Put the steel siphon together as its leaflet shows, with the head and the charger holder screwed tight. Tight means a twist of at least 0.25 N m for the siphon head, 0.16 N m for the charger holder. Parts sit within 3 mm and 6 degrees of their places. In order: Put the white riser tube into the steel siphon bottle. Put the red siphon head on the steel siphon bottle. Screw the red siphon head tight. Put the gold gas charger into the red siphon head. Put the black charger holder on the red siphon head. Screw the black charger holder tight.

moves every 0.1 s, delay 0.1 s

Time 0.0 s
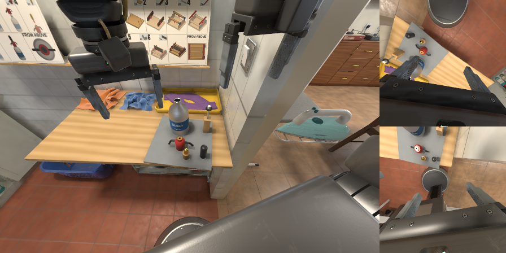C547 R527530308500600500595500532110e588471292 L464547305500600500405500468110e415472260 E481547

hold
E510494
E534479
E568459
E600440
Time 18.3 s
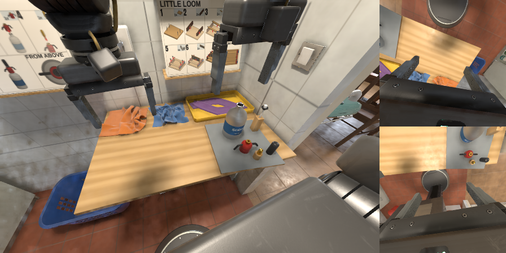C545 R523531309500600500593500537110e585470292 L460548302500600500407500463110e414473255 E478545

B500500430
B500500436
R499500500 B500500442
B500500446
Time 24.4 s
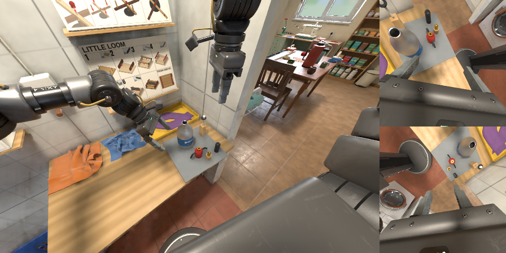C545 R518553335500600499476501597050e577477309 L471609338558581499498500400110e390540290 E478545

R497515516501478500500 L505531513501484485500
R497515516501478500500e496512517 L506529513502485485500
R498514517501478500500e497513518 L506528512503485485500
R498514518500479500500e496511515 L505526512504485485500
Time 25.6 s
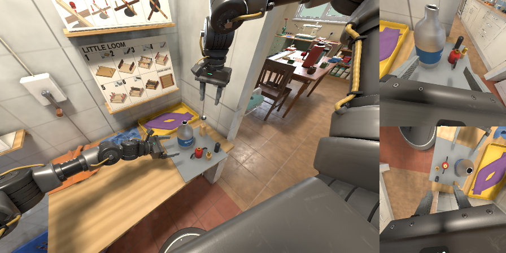C545 R515571354500600499410501543050e570488324 L476636351579539548552500415110e379592273 E478545

R498512512501478501500 L502513507506488491500
R498511512501479501500 L502510507506489492500
R498511513500479500500e495512511 L502510506506489493500
R498511513500478500500 L503508506505489494500
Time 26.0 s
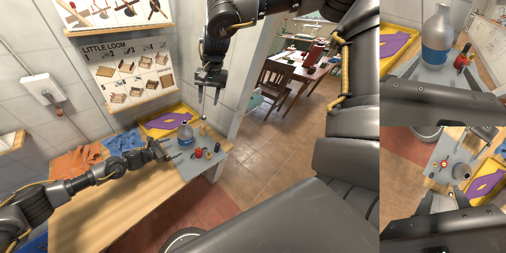C545 R514575359500600500401500515050e568491327 L476641354574526562564500423110e382604268 E478545

R498511512500478500500 L503508506504490495500
R498509511500478500500 L503506506504491496500
R498508509500478500500e495508507 L503505505504492497500
R498507509500478500500e497510508 L503504504503493498500
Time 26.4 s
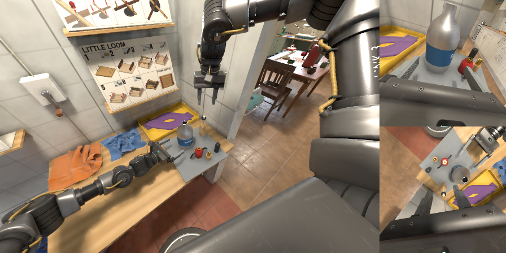C545 R514579363500600499401500486050e565494330 L477643356567519572573500432110e387612264 E478545

R499507508501480500500 L503503504501495499500
R500504506501488500500 L502502503
hold
hold
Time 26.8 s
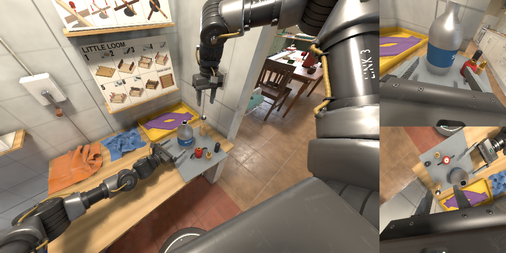C545 R513581365500600500405500468050e565496331 L478644357564518575576500435110e389614263 E478545

R500499499500500500500
hold
R501500500500500500497
R501503503500495500500 L501500501
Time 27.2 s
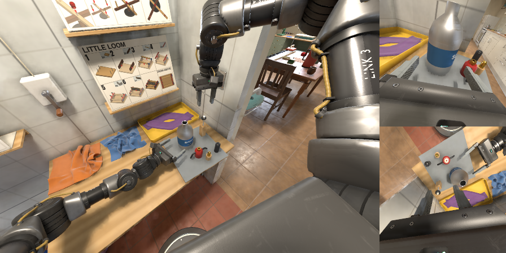C545 R513580365500600500405500468049e565496331 L478644357564518575576500435110e389614264 E478545

R501505507500487500497 L501500502501500499500
R502508511500481500500 L503501504
R502509514500479500500e496510508 L504502506
R502511516500479500500e496512509 L507502508
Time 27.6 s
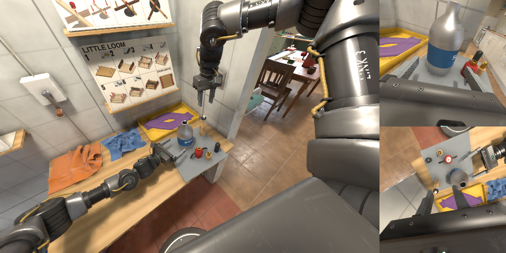C545 R514583369500600500414500449046e564498333 L479645359564517575576500435110e391614265 E478545

R502513517500479500496e495512508 L508503509
R503514517501479500500e494510507 L509503511
R503514516501479500500e496514509 L509503512
R503514516501479500500e496514509 L510503514
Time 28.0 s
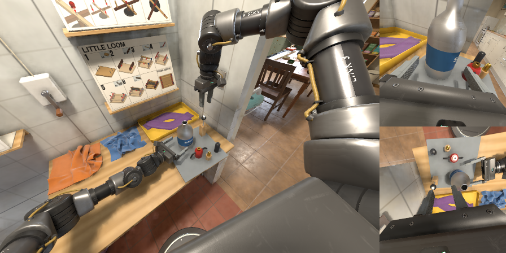C545 R515588374500600500429500430042e562501335 L482646362564517575576500435110e394615266 E478545

R503515516500480500496e496515509 L512504514
R503516516500480500500e494513508 L512504515
R502516516500479500500e494514508 L512504514
R502516515500479500500e494515508 L512504514
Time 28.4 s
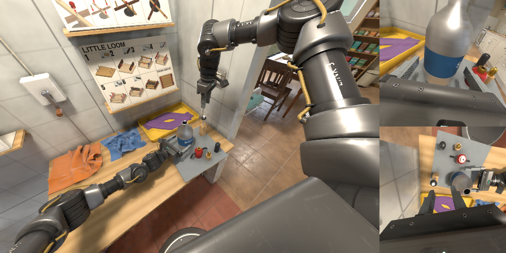C545 R516594381500600500454500411038e560508339 L487647368564517575576500435110e403614271 E478545

R502515514500479500500e495517509 L511504514
R501515513500479500500e496515507 L510504513
R501516512501479500497e495514507 L508503512
R501516511501479500500e496514506 L507503510
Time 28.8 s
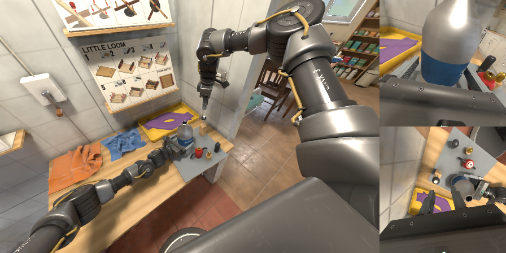C545 R517600387500600500480500402038e557514342 L490649373564517575576500435110e410614274 E478545

R501515509500479500500e497513505 L507502508
R501513508500479500500e497512505 L505502506
R501514507500479500500e497513505 L504501504
R501513507500479500500e498512504 L502501502
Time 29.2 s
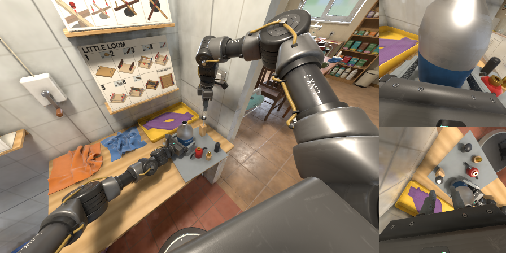C545 R517606390500600500508500400035e556519344 L493650376564517575576500435110e414614276 E478545

R500513506500479500500e497512504
R500511505500479500500e499510503
R501511503500480500500e500509503 L500500500500500500470
R501510502500480500500
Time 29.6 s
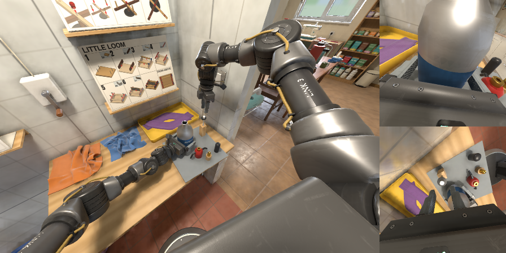C545 R517611392500600500536500407035e555523346 L493650376564517575576500435109e415614276 E478545

R501510501501480500500
R500509500500484500500
R500508500
R500505500500498500500
